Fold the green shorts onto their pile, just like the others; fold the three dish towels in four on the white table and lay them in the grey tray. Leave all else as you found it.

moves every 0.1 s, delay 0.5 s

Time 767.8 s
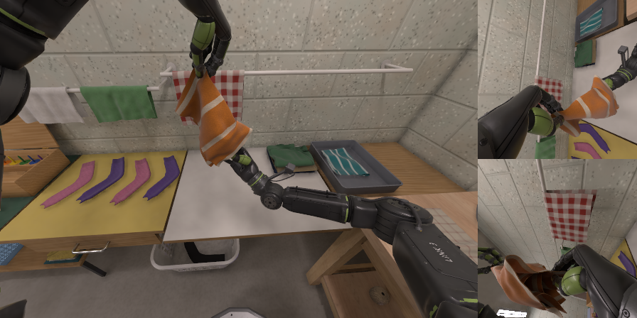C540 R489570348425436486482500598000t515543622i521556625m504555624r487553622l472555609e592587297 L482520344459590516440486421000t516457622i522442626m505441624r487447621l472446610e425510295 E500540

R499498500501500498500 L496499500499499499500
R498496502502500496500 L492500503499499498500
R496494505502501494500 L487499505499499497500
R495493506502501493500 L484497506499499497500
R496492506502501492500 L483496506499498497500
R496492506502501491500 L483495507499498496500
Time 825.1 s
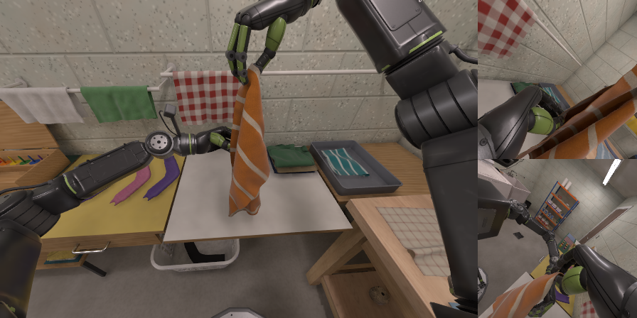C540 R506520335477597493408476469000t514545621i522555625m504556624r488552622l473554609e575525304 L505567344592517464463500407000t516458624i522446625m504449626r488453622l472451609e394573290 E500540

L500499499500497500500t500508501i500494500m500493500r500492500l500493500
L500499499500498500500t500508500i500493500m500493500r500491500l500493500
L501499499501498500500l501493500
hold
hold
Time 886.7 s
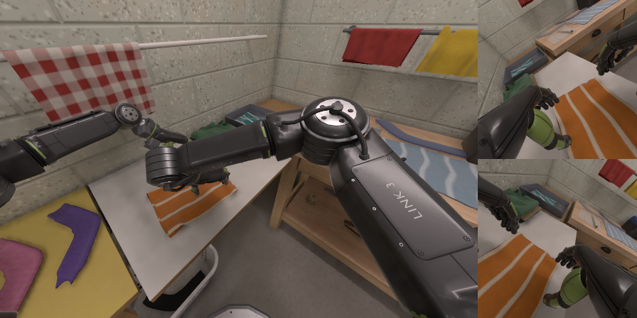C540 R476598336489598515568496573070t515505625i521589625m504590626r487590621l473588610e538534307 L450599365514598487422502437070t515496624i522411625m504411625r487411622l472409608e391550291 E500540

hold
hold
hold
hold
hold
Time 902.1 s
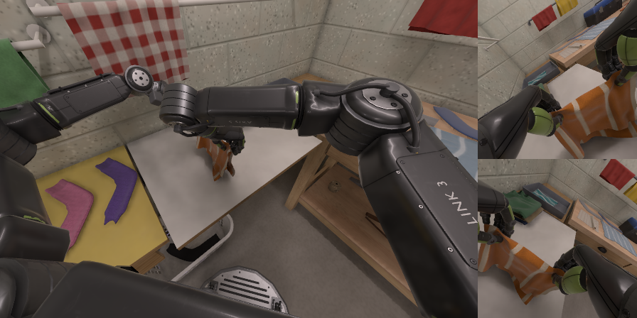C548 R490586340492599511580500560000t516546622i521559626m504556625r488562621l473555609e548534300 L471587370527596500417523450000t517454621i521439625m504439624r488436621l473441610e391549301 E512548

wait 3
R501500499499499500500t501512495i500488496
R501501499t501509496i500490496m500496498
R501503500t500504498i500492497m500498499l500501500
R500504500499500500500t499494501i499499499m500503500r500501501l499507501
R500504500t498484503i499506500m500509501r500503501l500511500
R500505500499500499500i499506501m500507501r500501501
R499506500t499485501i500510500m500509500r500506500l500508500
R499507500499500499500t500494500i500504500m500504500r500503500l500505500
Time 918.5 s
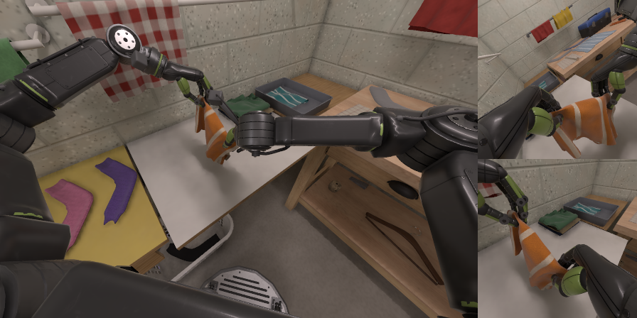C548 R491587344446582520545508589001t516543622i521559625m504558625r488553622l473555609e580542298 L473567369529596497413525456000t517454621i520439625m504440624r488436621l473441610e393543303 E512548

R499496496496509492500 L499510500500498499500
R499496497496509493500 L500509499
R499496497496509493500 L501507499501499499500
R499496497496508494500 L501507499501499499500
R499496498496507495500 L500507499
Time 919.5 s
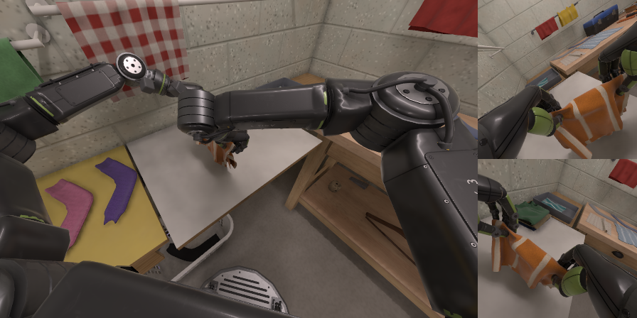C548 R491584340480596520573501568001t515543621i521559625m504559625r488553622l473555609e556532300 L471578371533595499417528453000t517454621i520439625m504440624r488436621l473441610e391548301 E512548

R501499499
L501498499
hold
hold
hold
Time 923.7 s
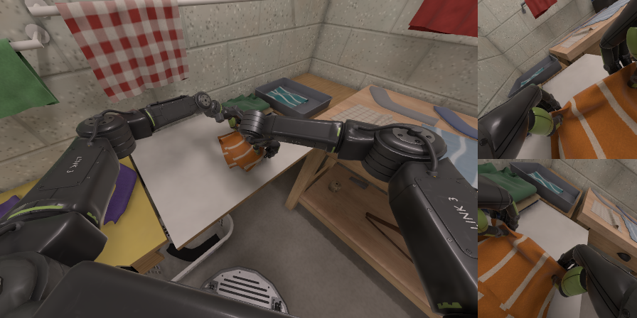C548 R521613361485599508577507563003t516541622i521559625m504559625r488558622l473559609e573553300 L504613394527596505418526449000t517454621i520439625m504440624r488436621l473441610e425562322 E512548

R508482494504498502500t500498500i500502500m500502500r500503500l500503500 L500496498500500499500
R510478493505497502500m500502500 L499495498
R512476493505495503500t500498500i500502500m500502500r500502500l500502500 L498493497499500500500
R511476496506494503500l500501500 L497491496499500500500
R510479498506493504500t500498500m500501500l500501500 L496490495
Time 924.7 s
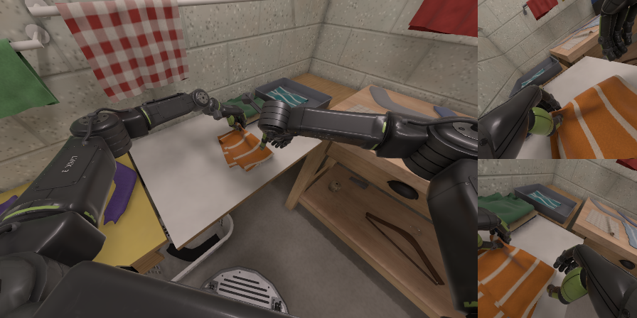C548 R527598358477595519571504570035t515522624i521572625m504572625r488573622l473574609e587547296 L502610393528596504418526448000t517454621i520439625m504440624r488436621l473441610e423560321 E512548

R513490505507486510500t500499500i500501500m500501500l500501500 L490466485499507501500e490484497
R511491505506486510500 L490466485499508501500e493485496
R509493504505486509500 L490469486499508500500
R507493504505486508500 L491470487499508500500
R504493504504487508500 L492472488499507501500
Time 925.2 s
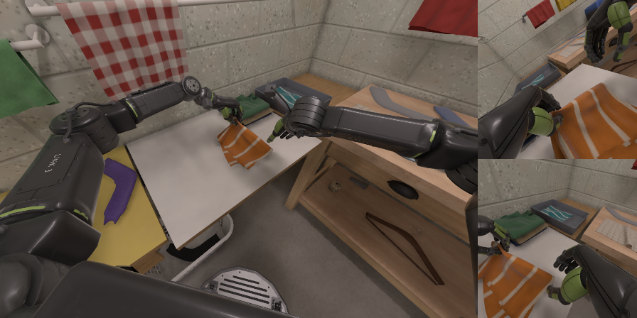C548 R531592361462589524557502582038t515520624i521573625m504573625r488574622l473576609e601547288 L498600390529596501415526453000t517454621i520439625m504440624r488436621l473441610e418556320 E512548

R502494505503488508500 L493475488500507501500
R501495506502489507500 L494476488500508500500
R500495507502489507500 L494476488499508500500
R498495508502488507500 L494477489499508501500
R497495509501489506500 L495478489500508501500e504488501
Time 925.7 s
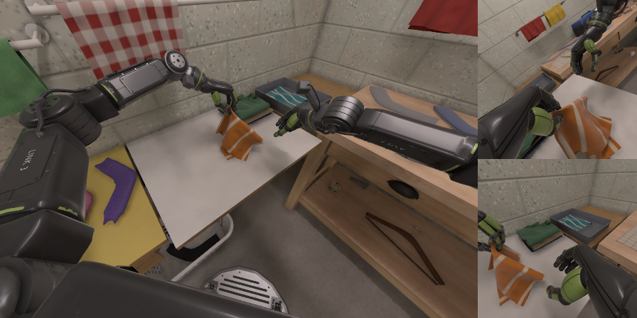C548 R536587364441578519531500595040t515520624i521574625m504574625r488574622l473576609e612552279 L492581382527596495409524467000t517454621i520439625m504440624r488436621l473441610e413549318 E512548

R496496510500489506500 L496479489500508501500
R495496510500489506500 L496481489500507501500
R495497509500490506500 L497482490499507501500
R495497509500491505500 L497482490499507501500
R495498508500491505500 L498483490500507501500
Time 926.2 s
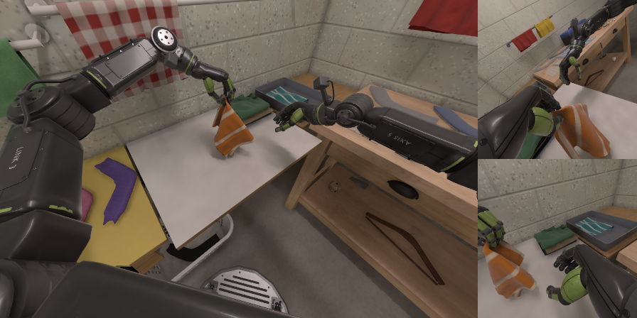C548 R535584368428569507510499600040t515520624i521574625m504574625r488574622l473576609e613555277 L489569376525596491405523480000t517454621i520439625m504440624r488436621l473441610e413544317 E512548

R495498508500492504500 L498485491500507501500
R495498507499493504500 L498487492500506500500
R496498503 L499491494500504500500
R498499500500498501500
hold
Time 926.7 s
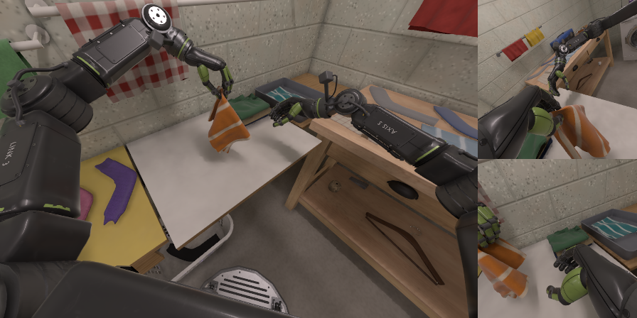C548 R533583373421561493491500600040t515520624i521574625m504574625r488574622l473576609e606562283 L487560371522597488403522493000t517454621i520439625m504440624r488436621l473441610e414540317 E512548

R501499498
hold
hold
L500500499
hold
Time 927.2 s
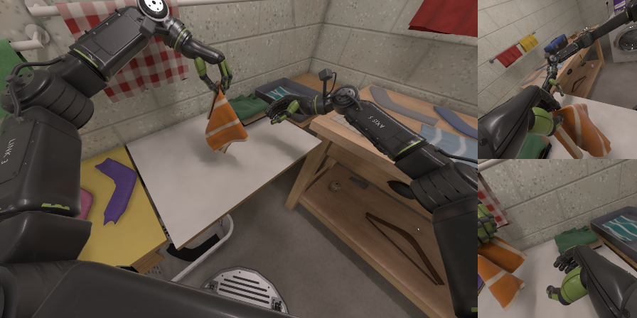C548 R531583375419557485482500598040t515520624i521574625m504574625r488574622l473576609e600566288 L486556368521597486402521500000t517454621i520439625m504440624r488436621l473441610e416538317 E512548

hold
hold
hold
hold
hold
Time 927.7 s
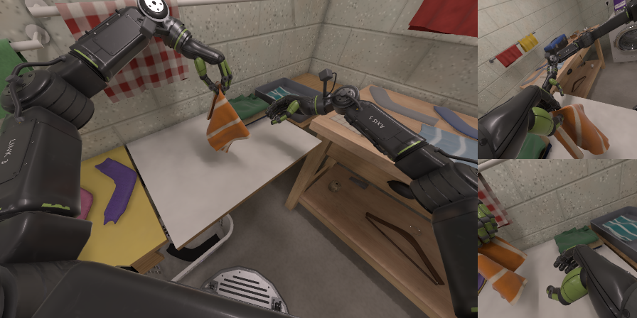C548 R531583375419557485482500598040t515520624i521574625m504574625r488574622l473576609e600566288 L486556369521597486402521500000t517454621i520439625m504440624r488436621l473441610e416538317 E512548

hold
hold
hold
hold
R499498497500501500500 L500499497501503500500
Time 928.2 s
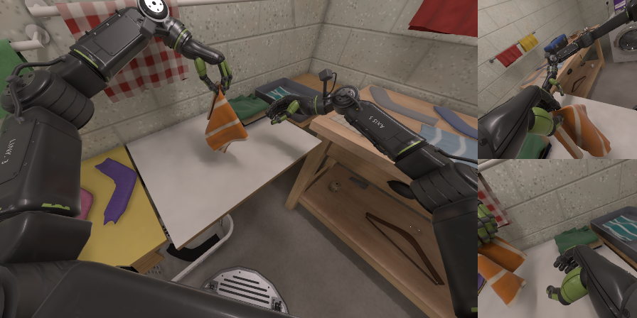C548 R531583375419557485482500598040t515520624i521574625m504574625r488574622l473576609e600566288 L486556369521597486402521500000t517454621i520439625m504440624r488436621l473441610e416538317 E512548

R498498496500502501500 L500498495501506500500
R498497494 L500498494501507500500
R498498494500501502500 L500498494501508501500
R498497494500502502500 L500498493501509501500
R497497493500502502500 L500497492502510500500
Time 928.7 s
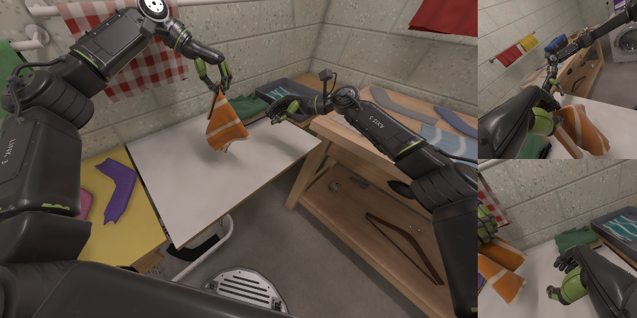C548 R531583375419557485482500598040t515520624i521574625m504574625r488574622l473576609e600566288 L486556369521597486402521500000t517454621i520439625m504440624r488436621l473441610e416538317 E512548

R497497493500502502500 L499497492502510500500
R497498492500502502500i500499500m500499500 L500497492502511500500e510496503
R497497492500502502500 L500498492501511500500e510495502
R497497492500502502500 L500498491502511500500
R496497492500502503500 L499498491502512500500
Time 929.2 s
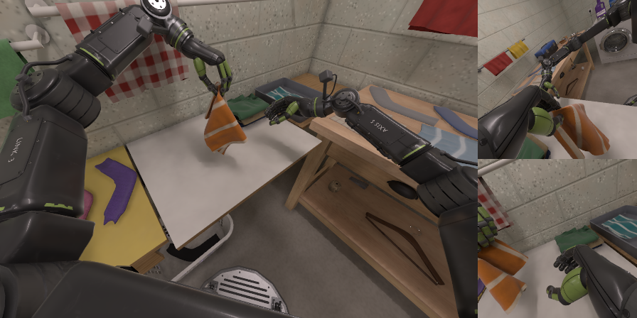C548 R529582373418555488485500599040t515520624i521574625m504574625r488574622l473576609e602566286 L485556366518597485403520513000t517454621i520439625m504440624r488436621l473441610e419538318 E512548

R496497492500502503500t501501500r500499500l500499500 L499497492502512500500
R497497492500502502500 L499498492501512500500
R497497492500503502500t500501500 L499498491501512500500
R496497492500503502500 L500498491502512500500
R496497492500502502500t500501500m500499500 L499497492502511500500
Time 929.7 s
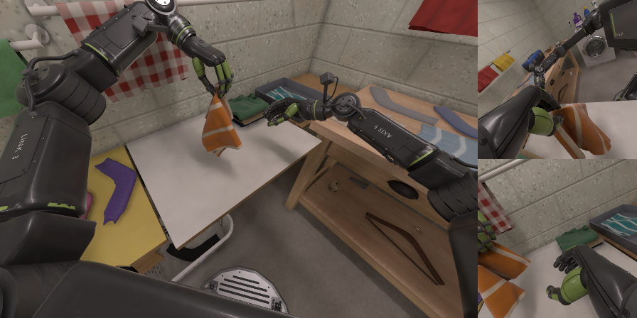C548 R527580370415552491489499599039t515520624i521573625m504574625r488574622l473576609e606566283 L485555362516598486409520535000t517454621i520439625m504440624r488436621l473441610e422536319 E512548

R496496493500502502500 L499497492502511500500
R497497493500502502500 L499498492502511499500
R497497493500502502500 L499498492501511499500
R497497493500502502500t500501500l500499500e503496498 L499498492501510500500
R496497494500502502500t500501500i500499500e503495498 L499498493501509500500e506495500
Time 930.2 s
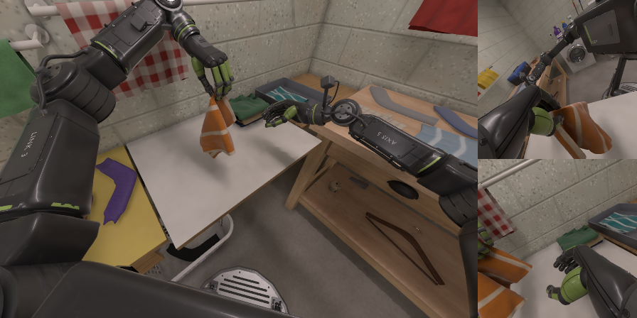C548 R525579366412548495494499600038t515521624i521573625m504573625r488574622l473576609e609566280 L484554359513598486419519555000t517454621i520439625m504440624r488436621l473441610e426536321 E512548

R497497494500501502500t499500500e502496498 L499498493501509499500e505492499
R497498494499501502500t500499500e502498499 L499498493501508499500e503490498
R498498495 L500498494501507500500e505489498
R499498497500501501500 Le504492498
R499499498
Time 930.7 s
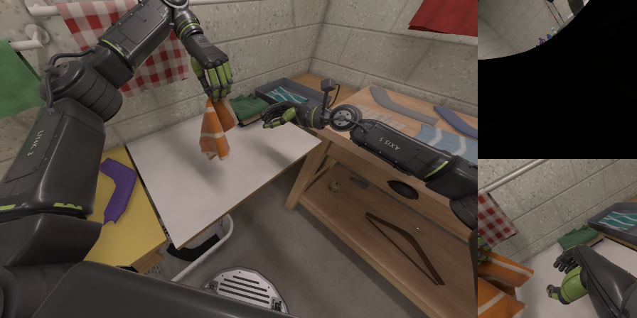C548 R523578363411545498498499600037t515521624i521573625m504573625r488574622l473575609e611564278 L483554355511598486431518571000t518454621i520439625m504440624r488436621l473441610e429536322 E512548

hold
hold
hold
hold
hold
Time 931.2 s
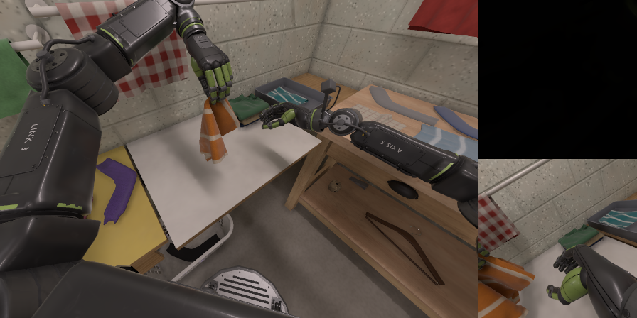C548 R522577362409542500500500600037t515521624i521572625m504573625r488574622l473575609e612563277 L483554353510599486440517578000t518454621i520439625m504440624r488436621l473441610e431531321 E512548

L499498498500500499500
hold
hold
hold
hold
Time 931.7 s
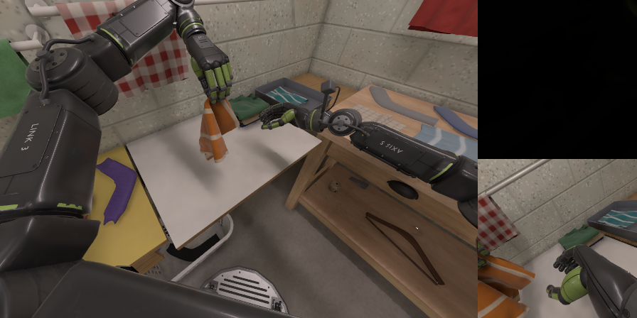C548 R522578362409542500500500600037t515521624i521572625m504573625r488574622l473575609e612563277 L483554353510599486440517578000t518454621i520439625m504440624r488436621l473441610e431531321 E512548

hold
hold
hold
hold
R495495499500498500500
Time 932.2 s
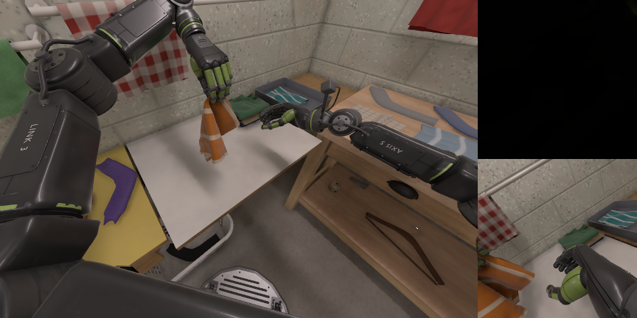C548 R522578362409542500500500600037t515521624i521572625m504573625r488574622l473575609e612563277 L483553353511598486440518578000t518454621i520439625m504440624r488436621l473441610e430531321 E512548

R489492499500495501500
R485491499500493502500
R484492499500493502500
R483492498500493502500
R482493498500493502500 L500499498
R481495497500495502500
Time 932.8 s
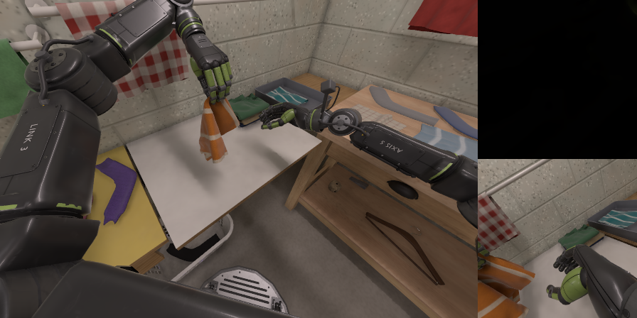C548 R522578362409542500500500600037t515521624i521572625m504573625r488574622l473575609e612563278 L483553353511598486440518578000t518454621i520439625m504440624r488436621l473441610e430531321 E512548

R480497497500496501500
R480499496
R481500495t500501500r500499500
R482502495
R482504495l500499500
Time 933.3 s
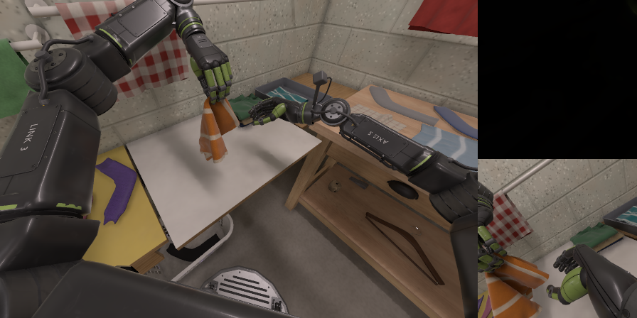C548 R513573361409539487486500599037t515521624i521572625m504573625r488574622l473575609e605567283 L483553353511598486440518578000t518454621i520439625m504440624r488436621l473441610e430531320 E512548

R483506495t500505499i500497499m500498499
R485507495t500501500i501500500m500499500r500497500l500497500
R487508495t500504499i500498500m500499500r500494500l500495500
R489507496t500498501i500501501r499500500l500501500
R494504497r500502500l500502500
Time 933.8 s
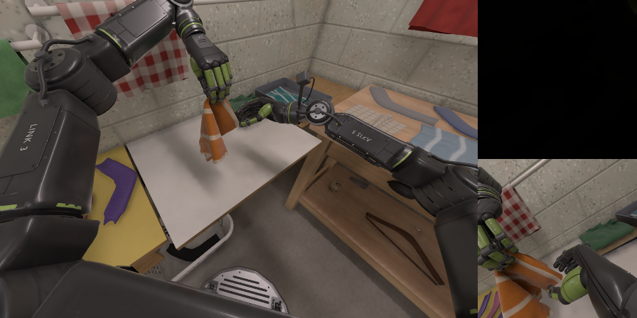C548 R502573360409538484482500598036t515521624i521572625m504573625r488573622l473575609e600566287 L483553353511598486440518578000t518454621i520439625m504440624r488436621l473441610e430531320 E512548

hold
hold
hold
hold
hold
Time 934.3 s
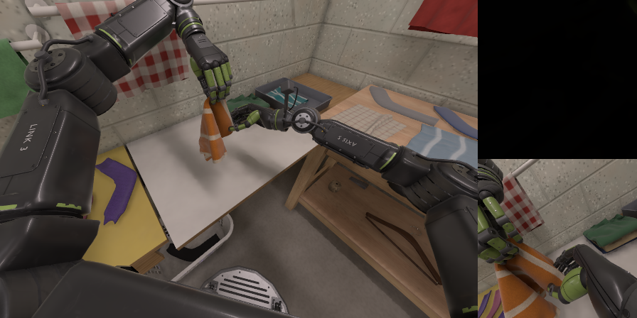C548 R494578358409538484482500598032t515524624i521571625m504571625r488569622l473571609e597567289 L483553353511598486440518578000t518454621i520439625m504440624r488436621l473441610e430531320 E512548

Rt500506499i500497499m500499500r500494500l500494500
Rt501514497i500493498m500497499
Rt502522494i500489498m500495499
Rt502521494i499489498m500494499r500498500l500498500
Ri499492498m500495499r500498500l500498500
Rt500507498i500494499m500495499r500496500l500496500
Rt500506498i500494499m500496499r500496500l500496500
Rt500507497i500493498m500496499r500496500l500496500
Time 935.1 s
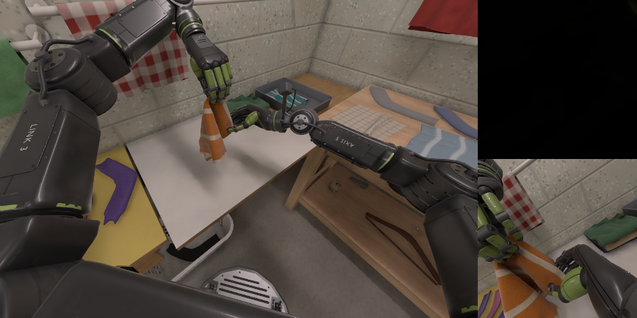C548 R494578358409538484482500598027t515528624i521568625m504570625r488567622l473569609e597567289 L483553353511598486440518578000t518454621i520439625m504440624r488436621l473441610e430531320 E512548

Rt501508497i500492498m500496500r500497500l500497500
hold
Rt500509497r500498500l500498500
Rt500510496i499491497m500497499r500498500l500498500
Rt500511496m500496499r500497500l500498500
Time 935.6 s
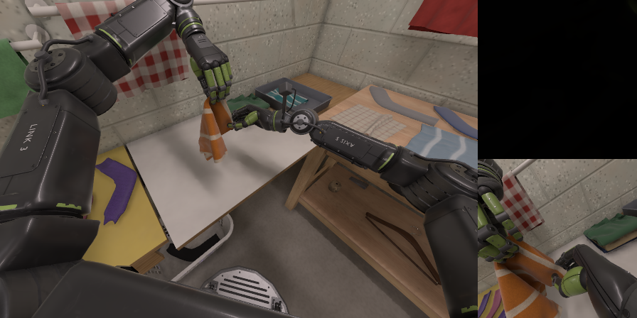C548 R494578358409538484482500598002t517544620i521560624m504562623r488562622l473564609e597567289 L483553353511598486440518578000t518454621i520439625m504440624r488436621l473441610e430531320 E512548

Ri499490497l500498500
Ri500490497
Ri500489497m501496499r500499500l500498500
Rt501512495r500499500
hold
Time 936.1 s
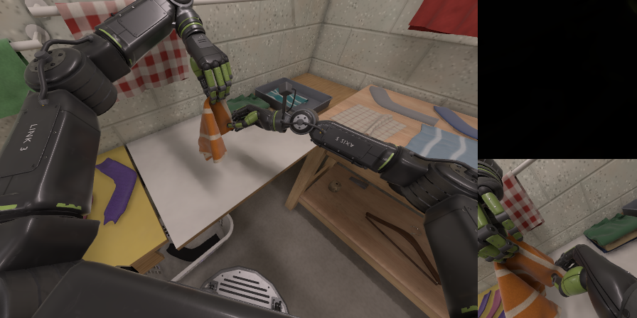C548 R494578358409538484482500598000t517544621i521559624m504560624r488559622l473560609e597567289 L483553353511598486440518578000t518454621i520439625m504440624r488436621l473441610e430531320 E512548

Rt501513495i500489496m500495499r500499500l500499500
Rr500499500
Ri499488496m500495498
Rt500514494r500498500l500499500
Rm500495498
Rm500495498
Ri500487496l500499500
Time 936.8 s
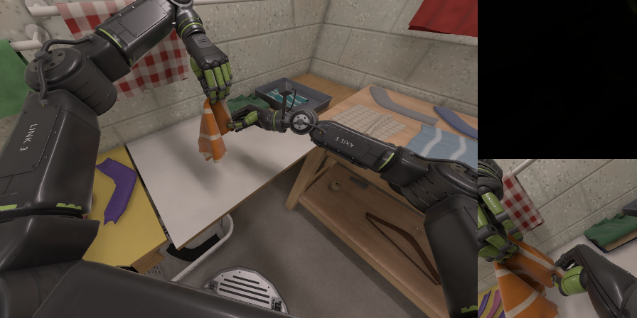C548 R494578358409538484482500598000t517544621i521559625m505559625r488555622l473557609e597567289 L483553353511598486440518578000t518454621i520439625m504440624r488436621l473441610e430531320 E512548

hold
Rt501515494i499487495m500494498
Ri499487495
Rr500499500l500499500
Rt501516493
Rm501494497
Ri499486495
